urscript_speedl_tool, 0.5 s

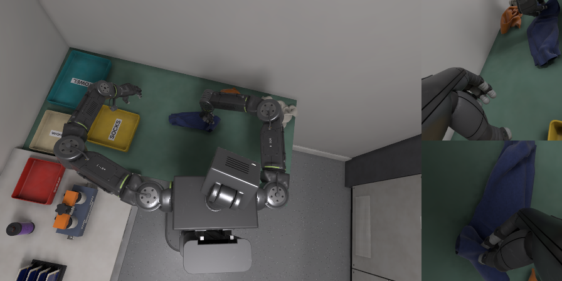R 131 1162 472, 59 75 -29, -67 66 34, 1, tips 13 30 106, 19 44 106, 3 43 106, -11 38 103, -23 40 92. L -255 1081 543, 7 100 5, -83 9 -55, 45, tips 13 -10 104, 18 -68 105, 3 -68 105, -10 -68 102, -23 -70 92. Base. Camera 1213, 10 95 30, 99 -11 0

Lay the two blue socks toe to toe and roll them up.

speedl(in_tool([-0.003, 0.047, -0.007, 0.31, -0.08, -0.08]), a=5) # right
rq_move(255) # right
set_thumb([0.000, 0.000, 0.000]) # right
set_index([0.000, 0.000, 0.000]) # right
set_middle([0.000, 0.000, 0.000]) # right
set_ring([0.000, 0.000, 0.000]) # right
set_little([0.000, 0.000, 0.000]) # right
speedl(in_tool([0.000, 0.001, 0.000, 0.00, 0.00, 0.00]), a=5) # left
rq_move(112) # left
set_thumb([0.000, 0.000, 0.000]) # left
set_index([0.000, 0.000, 0.000]) # left
set_middle([0.000, 0.000, 0.000]) # left
set_ring([0.000, 0.000, 0.000]) # left
set_little([0.000, 0.000, 0.000]) # left
set_base([0.000, 0.000, 0.000])
